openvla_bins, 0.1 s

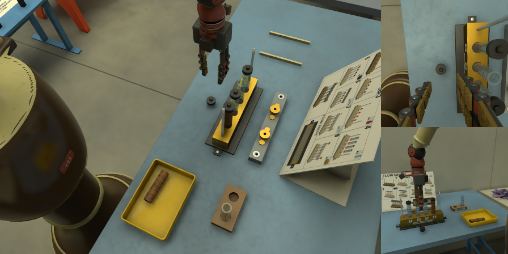R 69 -165 891, 8 51 85, 90 34 -29, 44. Camera 1668, -7 -51 -86

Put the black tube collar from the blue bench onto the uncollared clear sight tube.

129 138 144 128 128 128 86
